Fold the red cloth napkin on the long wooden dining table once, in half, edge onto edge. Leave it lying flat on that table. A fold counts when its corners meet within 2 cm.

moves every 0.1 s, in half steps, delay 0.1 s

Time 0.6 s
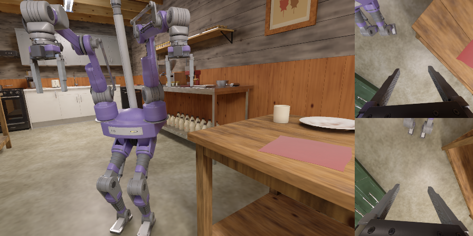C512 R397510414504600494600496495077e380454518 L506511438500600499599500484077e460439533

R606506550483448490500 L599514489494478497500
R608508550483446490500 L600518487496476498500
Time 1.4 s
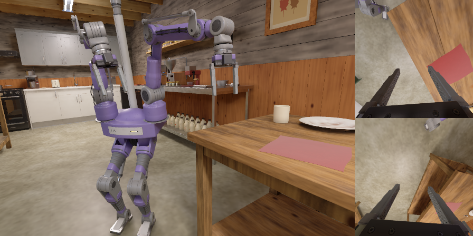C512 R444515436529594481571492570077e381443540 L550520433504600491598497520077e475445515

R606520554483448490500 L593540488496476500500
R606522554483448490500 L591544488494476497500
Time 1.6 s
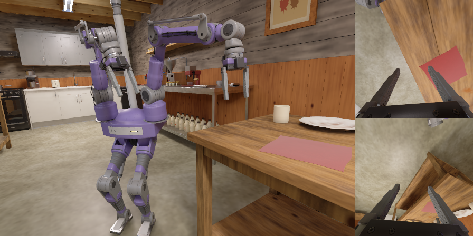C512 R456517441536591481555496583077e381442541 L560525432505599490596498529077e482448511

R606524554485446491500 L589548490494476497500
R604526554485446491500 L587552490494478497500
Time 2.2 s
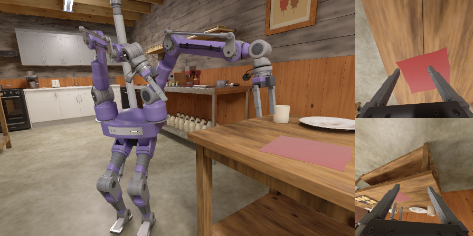C512 R490527459554584492498511599077e388444538 L588543428510599487585499553077e501461501

R584554546485450491500 L549578494494478497500
R563558536485456491500 L532574497496482498500
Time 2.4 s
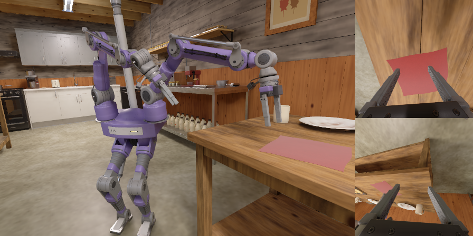C512 R501532465558582498479518596077e393446534 L595552427512598486579499561077e506466499

R540552524489466493500 L518558498496486498500
R517538512494478495500 L506538499498490500500
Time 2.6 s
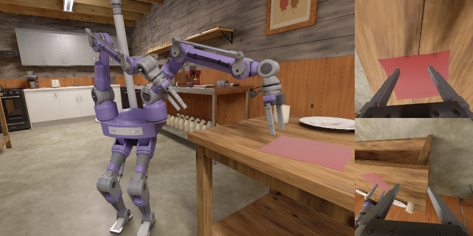C512 R507539468560580503465524590077e398449531 L598559427514598485575500566077e509470497

R504520504498490498500 L500520500
R500506500
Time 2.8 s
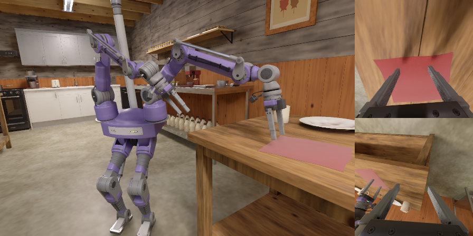C512 R508542469561579505459526588077e401451529 L598563427514598485573500568077e511472496

hold
hold
L498518500
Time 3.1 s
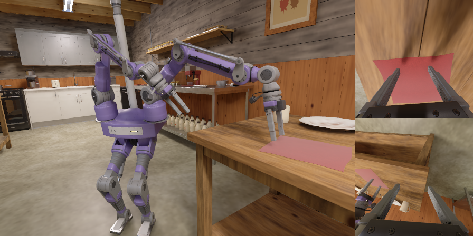C512 R508543469561579506459526587077e401451528 L598563427514598485573500568077e511472496

L498536498
L500534498
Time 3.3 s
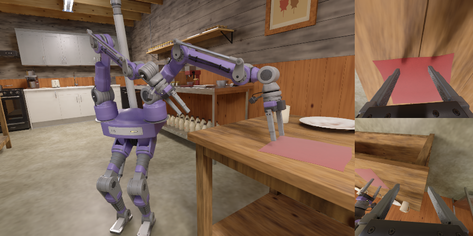C512 R508543469561579506459526587077e401451528 L598565427514598485573500568077e511473496

L500522500
L498510500
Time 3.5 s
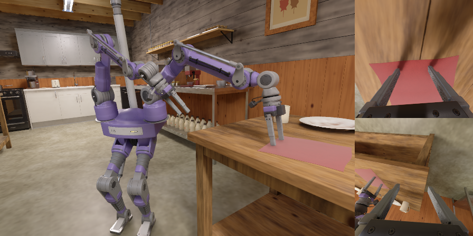C512 R508543469561579506459526588077e401451528 L598569427514598485573500568077e512474495

hold
hold
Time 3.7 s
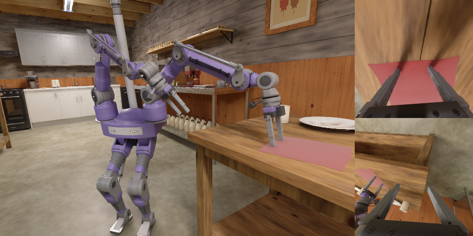C512 R508542469561579506459526588077e401451528 L598569427514598485573500568077e512474495

L493508509
L482506520500502500500
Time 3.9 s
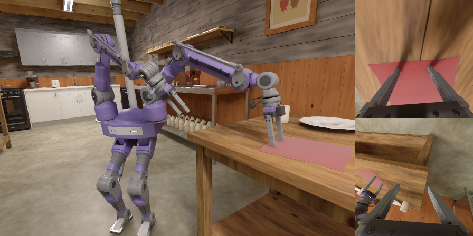C512 R508542469561579506459526588077e401451528 L598569427514598485573500568077e512474495

L469504537500506500500
L459504553500508500500
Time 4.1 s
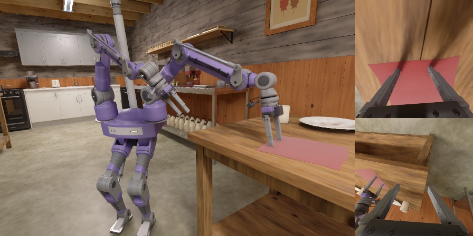C512 R508543469561579506459526588077e401451528 L596569429514598484574500568077e510472496

L454504560502510500500
L450506564502510502500
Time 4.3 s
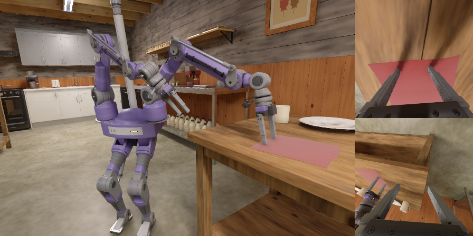C512 R508543469561579506459526588077e401451528 L592569434514598484576500565077e507467499

L448506564502510502500
L448504564502510500500
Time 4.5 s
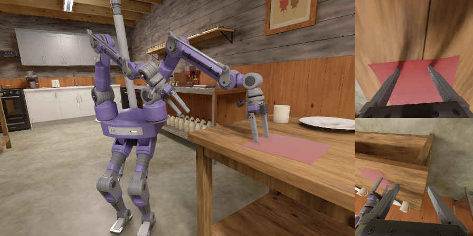C512 R508543469561579506459526588077e401451528 L587569441513598483578500562077e503462502

L450504564500510500500
L450506564500510502500
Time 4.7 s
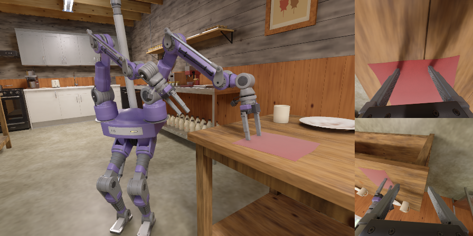C512 R508543469561579506459526588077e401451528 L581569447513598483580500559077e499458505

L448506564502510502500
L448506564502510500500
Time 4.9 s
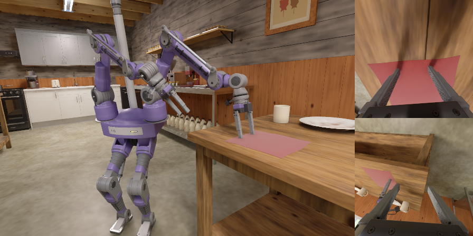C512 R508543469561579506459526588077e401451528 L576569454512598482583500556077e496454508

L450506564502510500500
L450506564502510502500
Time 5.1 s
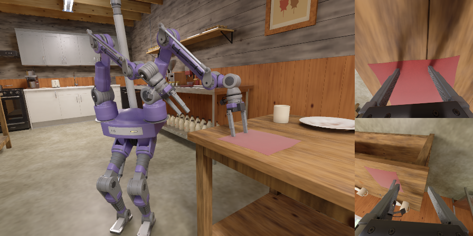C512 R508543469561579506459526588077e401451528 L570569461512598482585500553077e492451511

L450506564502510502500
L450506564502510500500
